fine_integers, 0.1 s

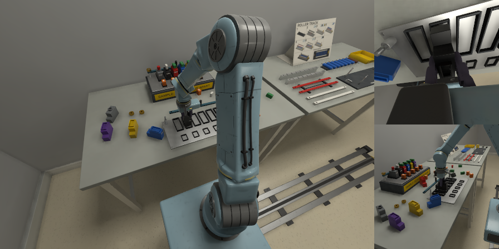R 499 -8 67, 1 -1 -100, 0 -100 1, 29. Base. Head -20 50. Camera 12 158 616, 60 -23 -77, -35 -94 0
49935,-797,6668,31319,-9,147,2894,0,0,0,-3575,8717

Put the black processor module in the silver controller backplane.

49921,-847,5841,31318,53,147,0,-1,-2,0,-3576,8717
